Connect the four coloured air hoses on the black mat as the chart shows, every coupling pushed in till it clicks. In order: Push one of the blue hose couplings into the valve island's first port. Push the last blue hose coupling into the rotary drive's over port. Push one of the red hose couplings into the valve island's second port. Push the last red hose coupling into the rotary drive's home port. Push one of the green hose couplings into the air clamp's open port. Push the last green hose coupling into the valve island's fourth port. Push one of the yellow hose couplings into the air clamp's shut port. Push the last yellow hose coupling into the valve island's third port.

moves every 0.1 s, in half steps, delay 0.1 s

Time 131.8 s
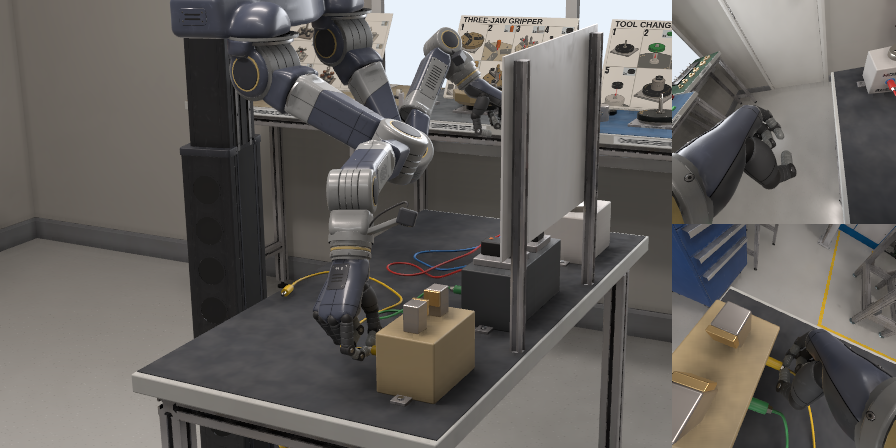C516 R508660623533594506446524419000t517540606i518558608m506545563r490543556l478541551e522607718 L583632851499597474400500502010t517471607i518435608m506457574r490460566l479461559e532632817

R499498503500500500500t501504498i501496498 L498498501
Rt500499500i500501500 L498498501
Rt500498500i500502500
R499496503t500496500i500504500
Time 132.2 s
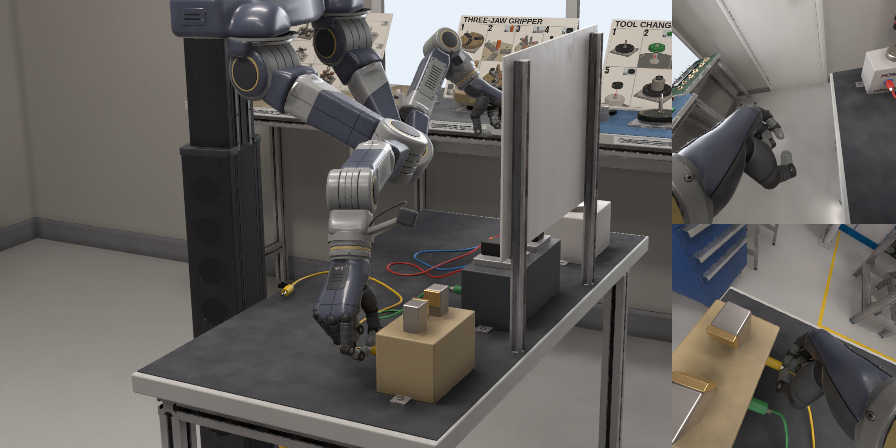C516 R508660623533594506446524419000t517539606i518558608m506545563r490543556l478541551e521607718 L583631850500597474400501503010t517471607i518435608m506457574r490460566l479461559e532632817

R497492503t500495500i500505500
R490470506498502501500t500492501i499505500m500499505r500500503l500500503
R479448512497506499500t500493501m500498507r500499503l500499503
R461446526494518496500m500498508r500498507l501498506
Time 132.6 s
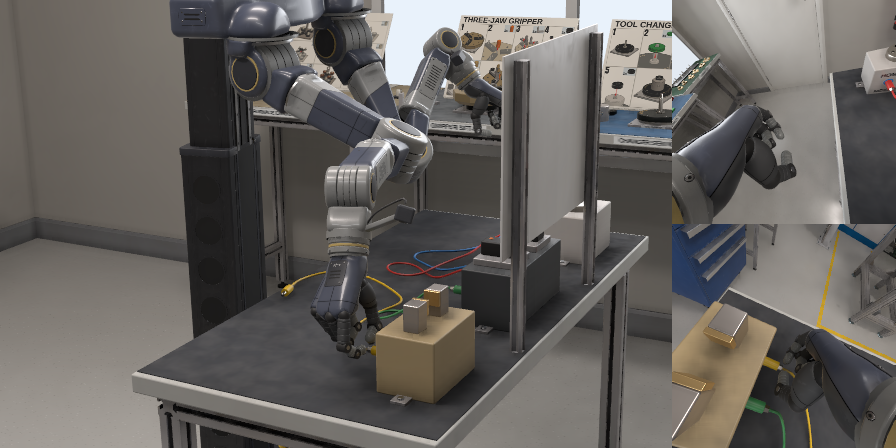C516 R507657623533594505446524419005t517534606i518564608m506545564r490543556l478541551e522606718 L583631850500597474400501503010t517471607i518435608m506457574r490460566l479461559e532632817

R447458540490528495500t501498500m500500506r500499504e522498534
R447472557488534496500m500501504l500500503e524508553
R454480571489536500500r500500502l500500502e523516566
R465490586493536503500m500500502r500500502l500500502e521524582
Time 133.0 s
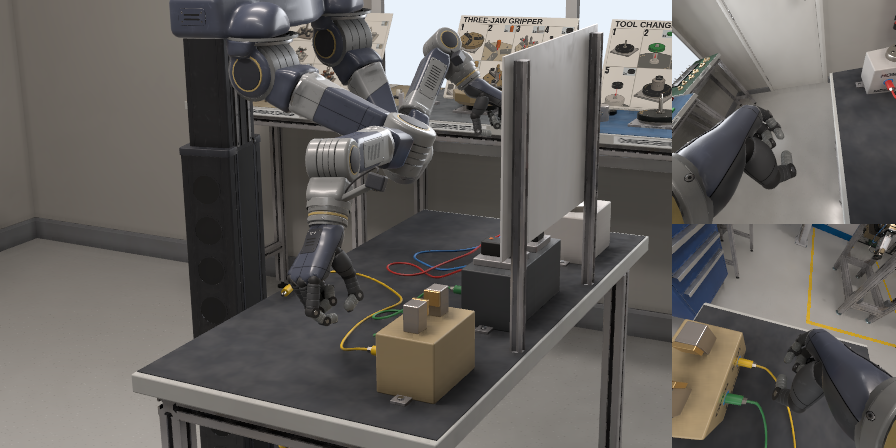C516 R498648631536593492432520429010t517530607i517565608m506543573r490541562l479539557e526606726 L583631850500597474400501503010t517471607i518435608m506457574r490460566l479461559e532632817

R474496600498536505500e518524592
R479498607500536506500r500500502e512522598
R479500607500536506500e506518600 L499500503
R479502607501536508500e500514601
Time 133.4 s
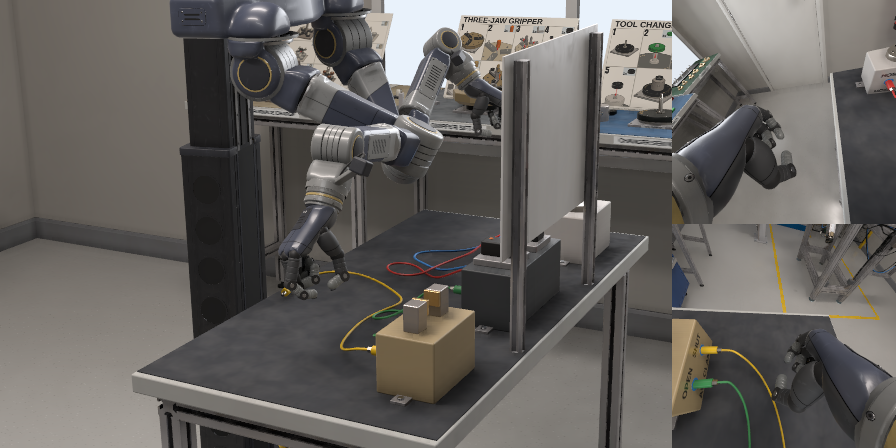C516 R491647651529594480415515450010t518529606i517565608m506543574r490541564l478539559e530611745 L583631850500597474400501503010t517471607i518435608m506457574r490460566l479461559e532632817

R479500607501536508500r500499501
R477500607501536508500
R475504608503536507500
R477506607503536507500e475498591
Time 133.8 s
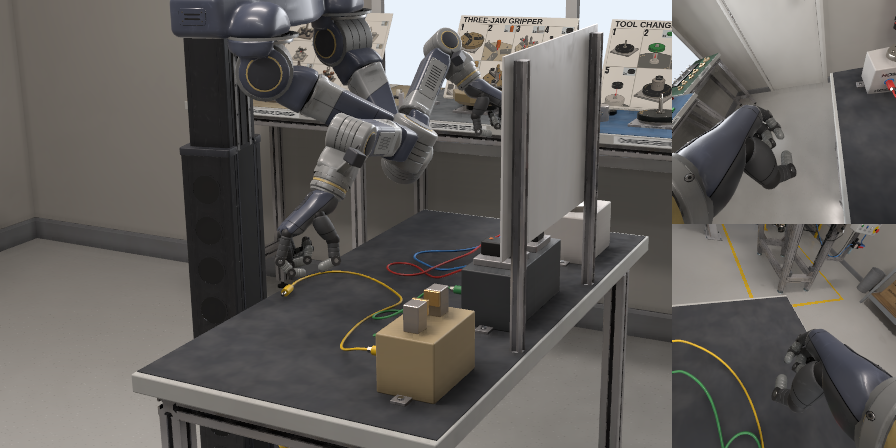C516 R486647674517595473404510475010t518529606i517565608m506543574r490540566l478539559e528614767 L583632851500597474400501503010t517471607i518435608m506457574r490460566l479461559e532632817

R478510609505536507500e472492590
R479518607505536507500e466490586
R479526602505536507500e464488580
R480534600505534507500
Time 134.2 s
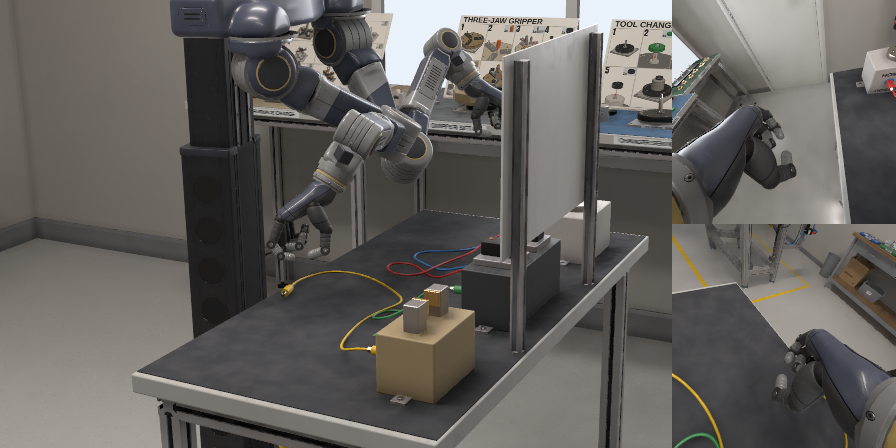C516 R481649697505596471400506501010t518529606i517565608m506543574r490540566l478539559e522613787 L583632851500597474400501503010t517471607i518435608m506457574r490460566l479461559e532632817

R481538595505532507500
R485536583504530505500
R489530566505524502500
R493518539504514500500
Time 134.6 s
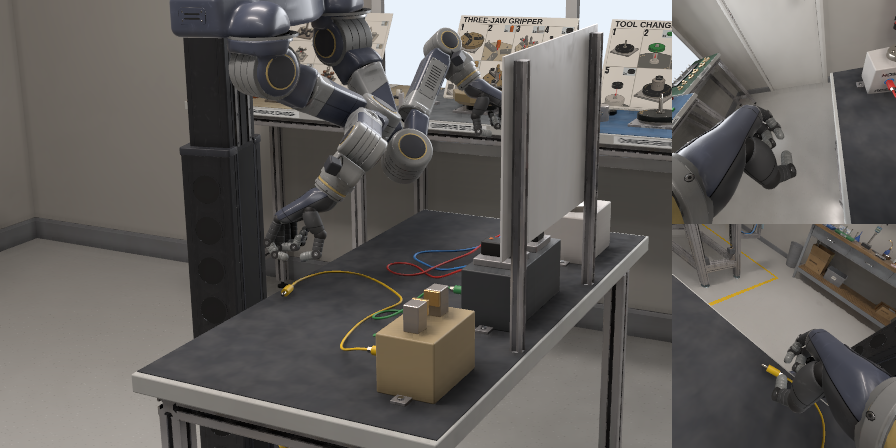C516 R477656717494596473403501525010t518529606i517565608m506543574r490540566l478539559e513610802 L583632851500597474400501503010t517471607i518435608m506457574r490460566l479461559e532632817

hold
hold
hold
hold
